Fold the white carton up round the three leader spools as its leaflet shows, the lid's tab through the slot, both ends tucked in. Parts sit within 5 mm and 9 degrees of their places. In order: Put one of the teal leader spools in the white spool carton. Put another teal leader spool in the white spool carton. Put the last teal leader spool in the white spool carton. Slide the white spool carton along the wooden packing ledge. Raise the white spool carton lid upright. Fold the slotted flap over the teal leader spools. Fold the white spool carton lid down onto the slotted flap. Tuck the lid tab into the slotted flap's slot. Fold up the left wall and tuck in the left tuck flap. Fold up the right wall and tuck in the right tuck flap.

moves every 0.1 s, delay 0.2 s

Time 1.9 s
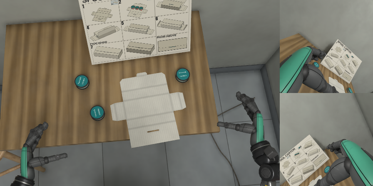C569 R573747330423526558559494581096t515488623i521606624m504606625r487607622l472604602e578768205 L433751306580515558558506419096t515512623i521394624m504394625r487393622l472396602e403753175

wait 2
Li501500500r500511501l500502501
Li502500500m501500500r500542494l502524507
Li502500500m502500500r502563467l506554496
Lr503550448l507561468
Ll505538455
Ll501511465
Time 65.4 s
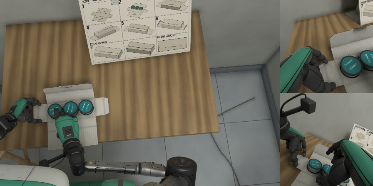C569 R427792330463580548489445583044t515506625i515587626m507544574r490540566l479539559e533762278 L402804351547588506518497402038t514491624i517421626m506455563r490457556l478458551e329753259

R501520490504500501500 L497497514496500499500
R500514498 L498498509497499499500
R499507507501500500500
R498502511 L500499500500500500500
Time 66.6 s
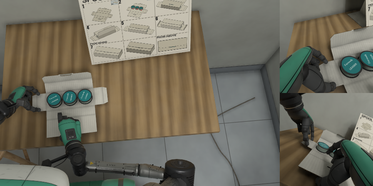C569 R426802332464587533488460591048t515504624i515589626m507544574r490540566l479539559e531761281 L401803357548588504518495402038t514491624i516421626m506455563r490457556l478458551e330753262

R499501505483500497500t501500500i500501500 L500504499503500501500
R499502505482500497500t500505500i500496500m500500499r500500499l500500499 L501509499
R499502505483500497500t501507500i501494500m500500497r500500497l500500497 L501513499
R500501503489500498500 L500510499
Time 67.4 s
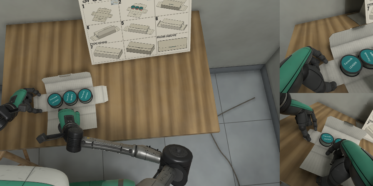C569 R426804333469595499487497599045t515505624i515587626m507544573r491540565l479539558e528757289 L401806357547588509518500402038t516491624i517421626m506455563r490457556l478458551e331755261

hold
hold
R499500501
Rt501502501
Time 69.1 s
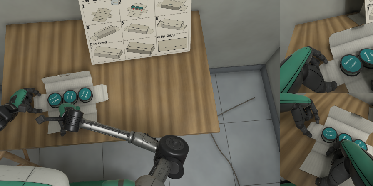C569 R427804335473591467485530594045t515503624i515584626m507544574r491540565l479539558e523753298 L401806357547588510518501402038t517491624i517421626m506455563r490457556l478458551e331755260

R499497508i499504499
R499496506502500500500t500505500
R500495506511500502500i499503500
R500495505515500503500t500506500i500500501
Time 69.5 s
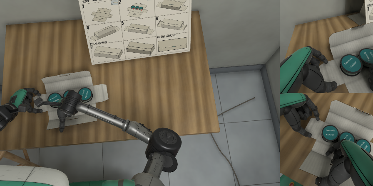C569 R426802337476584451486546587046t515503624i515586625m507544574r491540566l479539559e519752301 L401806357547588510518501402038t517491624i517421626m506455563r490457556l478458551e331755260

R500495505516500503500t500506501i501495501m500500499
R500495504515500503500t500509501i501491500m500500497r499500498l500500498
R499496505514500503500t501508501i501494500
R498499508514501503500t501505500i500500499m500500499r500500499l500500499e506501496
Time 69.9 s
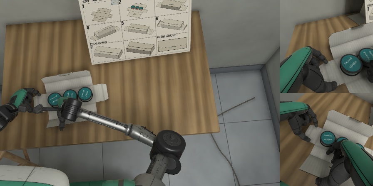C569 R426800339473592471484526595046t515503624i515584626m507544574r491540566l479539559e523752298 L401806357547588510518501402038t518491624i516421626m506455563r490457556l478458551e331755260

R498502510513501502500t500498500i499509500m500500502r500500501l500500501
R498503511513500502500t500497500i499511500r500500502l500500502
R499503511511500502500t499500500i500507500
R499503509507500501500t499499501i500505500
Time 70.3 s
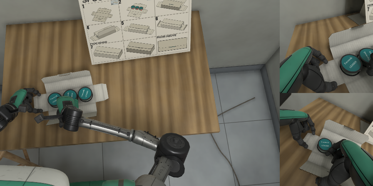C569 R425799343470595489484506599047t515502624i515586626m507544573r490540565l478539558e525753296 L401806357547588510519501402038t518491624i516421626m506455563r490457556l478458551e331755260

R499503508503500501500t499497501i500505500
R498503508502500501500l501500500
R499502508t500497500i500504500
R499502508502500500500
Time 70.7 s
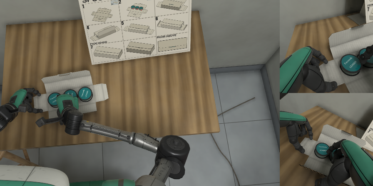C569 R425800347469595498484497599057t515497625i515594626m507544574r490540566l478539559e525754296 L401806357547588510519501402038t518491624i516421626m506455563r490457556l478458551e331755260

R499501508503500500500t500496500i500504500
R498501507503500501500
R498500507t500496499i500504499
R499500507502500501500t501498499
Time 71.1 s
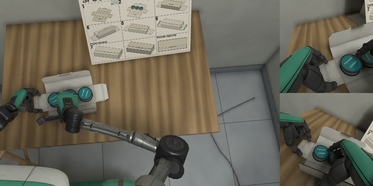C569 R424800350469595502484493598064t515492624i515600626m507544574r490540566l479539559e525754296 L401806357547588510519501402038t518491624i516421626m506455563r490457556l478458551e331755260

R499498508504500501500t501496499i500503499
R498494508506501501500
R498491509507501501500t500497499i500505498
R498489509508500501500
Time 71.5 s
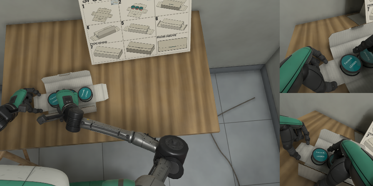C569 R424799353467594507484488598070t516487623i515601625m507544574r490540566l479539559e524755296 L401806357547588510518501402038t518491624i516421626m506455563r490457556l478458551e331755260

R498488510510500502500
R498487510513500503500t500501500e503500498
R498486510515500503500t500503501
R498487512516500503500t500505502
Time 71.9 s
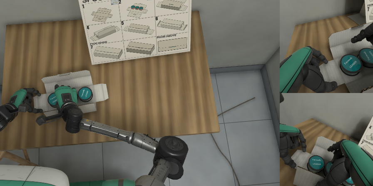C569 R423794357465592519485474595074t515483621i515601625m507544574r490540566l479539559e525755295 L401806357547588510518501402038t518491624i516421626m506455563r490457556l478458551e331755260

R498491513514500503500t500506502 Lt498473496i501524494
R497496515510500502500t500508502 Lt498474496i501523494
R497501518t500509502
R496506519499500500500t500508502 Lt498473496i502525495
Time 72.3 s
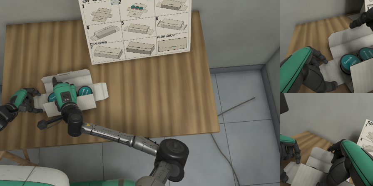C569 R422789362462584538486454588074t516483621i515601625m507544574r490540566l479539559e524757293 L401806357547588510518501402038t518491624i516421626m506455563r490457556l478458551e331755260

R496509518495500499500t499506501 L499507498
R497511517492500498500
R497509512493500499500t498502500
R499505506t498501500
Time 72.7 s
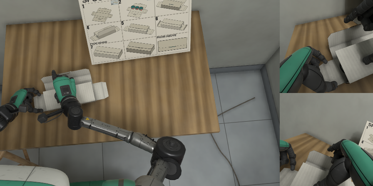C569 R421791369463586535486457589066t516491623i515601625m507544574r490540566l479539559e521755297 L401806357547588510518502402037t518490625i515421625m506455563r490457556l478458551e331755260

hold
hold
hold
hold
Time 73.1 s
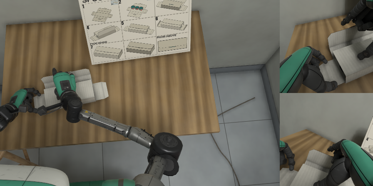C569 R421792371463588531485462591065t516492623i515601625m507544574r490540566l479539559e520755298 L401806357547588510518502402037t518490625i515421625m506455563r490457556l478458551e331755260

hold
hold
hold
hold
hold
Rt497500500
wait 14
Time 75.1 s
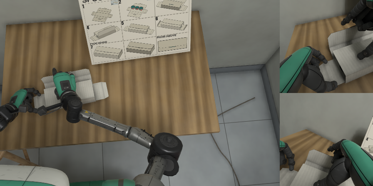C569 R421792371463588531486461591065t516493623i515601625m507544574r490540566l479539559e520755298 L401806357547588510518502402037t518490625i515421625m506455563r490457556l478458551e331755260

Rt497500499
hold
hold
hold
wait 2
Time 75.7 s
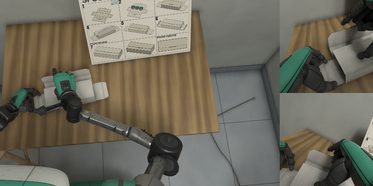C569 R421792371463588531485461591064t515493623i515602625m507544574r490540566l479539559e520755298 L401806357547588510518502402037t518490625i515421625m506455563r490457556l478458551e331755260

hold
hold
Rt498499500
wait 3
R500503501498499499500t498503501i500502499 Lt498476496i502523495
R500504501495499499500i500499500 Lt498480498i501518497
R500505501494498498500t497503501 Lt498484498i501515498
R500505501494498498500t497505502i500503499 Lt497487499i500513499
R500505501494498499500t497503501e500491508 Lt497488499i500511499
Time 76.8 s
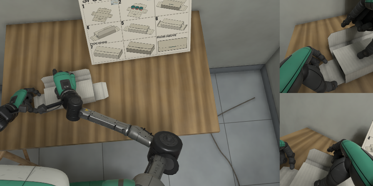C569 R421793371464590525484467593058t516497624i515597626m507544574r490540566l479539559e520753299 L401806357547588510518501402037t518490625i516421625m506455563r490457556l478458551e331755260

R500505501494498499500t498501501i500502499e500491507 Lt497490499i500509499
R500504502494498498500t499497499i500499499 Lt497491499
R500504501495497498500t499498499i500502500 Li500508499
R501503498498498500500i500505499 Lt497492499i500507499
